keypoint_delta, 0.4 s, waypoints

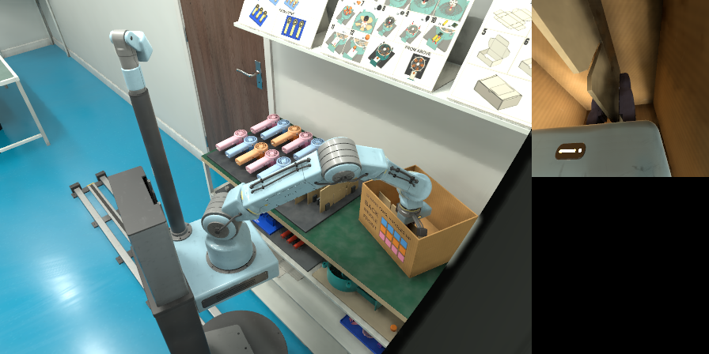R 389 1016 938, 0 100 0, -92 0 -38, 15. Base. Camera 1085, -4 63 78, 100 7 0

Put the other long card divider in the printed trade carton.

R493380508501500498500500501 B500500500
